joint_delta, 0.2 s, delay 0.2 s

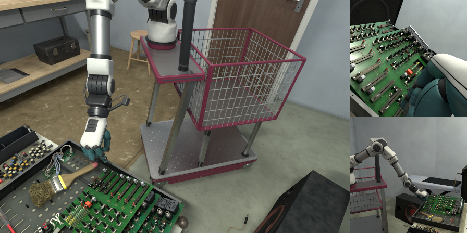R joints -49 57 12 96 -18 -15 14, 604 538 91, -12 18 -98, 50 86 10, 0, tips 21 44 80, 18 48 125, 6 44 74, -10 40 66. Camera 538 994 628, -26 -73 -63, -96 28 7

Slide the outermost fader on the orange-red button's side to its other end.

R490532486503509462491500t500500500i499501500m500500500r500500500
